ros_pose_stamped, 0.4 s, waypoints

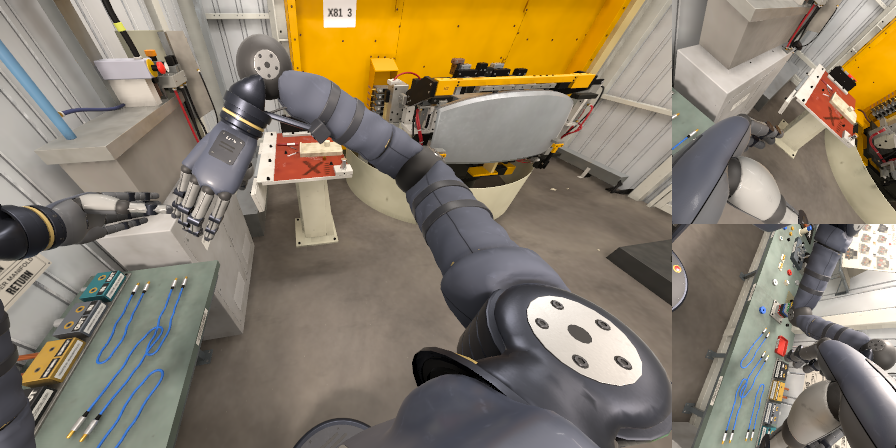R 480 -63 452, 43 23 -87, -66 74 -13, 96, tips 15 -12 123, 21 106 124, 4 106 125, -13 107 122, -28 104 102. L 578 37 440, 11 -91 -40, -93 -23 28, 96, tips 15 12 123, 21 -106 124, 4 -106 125, -13 -107 122, -28 -104 102. Base. Head -35 43. Camera 118 -48 694, 60 -42 -68, -57 -82 0
right_pose: {position: {x: 0.4795, y: -0.0627, z: 0.4515}, orientation: {x: -0.361, y: 0.898, z: 0.029, w: 0.252}}
right_gripper: {position: 0.0960}
right_thumb: {thumb_x: 0.0149, thumb_y: -0.0120, thumb_z: 0.1231}
right_index: {index_x: 0.0211, index_y: 0.1056, index_z: 0.1242}
right_middle: {middle_x: 0.0040, middle_y: 0.1063, middle_z: 0.1253}
right_ring: {ring_x: -0.0125, ring_y: 0.1067, ring_z: 0.1216}
right_little: {little_x: -0.0281, little_y: 0.1044, little_z: 0.1022}
left_pose: {position: {x: 0.5778, y: 0.0370, z: 0.4397}, orientation: {x: 0.702, y: -0.455, z: 0.349, w: 0.423}}
left_gripper: {position: 0.0960}
left_thumb: {thumb_x: 0.0150, thumb_y: 0.0120, thumb_z: 0.1231}
left_index: {index_x: 0.0211, index_y: -0.1056, index_z: 0.1242}
left_middle: {middle_x: 0.0040, middle_y: -0.1062, middle_z: 0.1253}
left_ring: {ring_x: -0.0126, ring_y: -0.1069, ring_z: 0.1215}
left_little: {little_x: -0.0281, little_y: -0.1044, little_z: 0.1022}
base: {forward: 0.0000, left: 0.0000, turn_left: 0.000}
head: {pan: -0.603, tilt: 0.746}

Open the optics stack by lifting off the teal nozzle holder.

right_pose: {position: {x: 0.4797, y: -0.0620, z: 0.4508}, orientation: {x: -0.361, y: 0.898, z: 0.029, w: 0.252}}
left_pose: {position: {x: 0.5778, y: 0.0383, z: 0.4395}, orientation: {x: 0.702, y: -0.455, z: 0.349, w: 0.423}}
base: {forward: 0.0001, left: 0.0000, turn_left: 0.228}
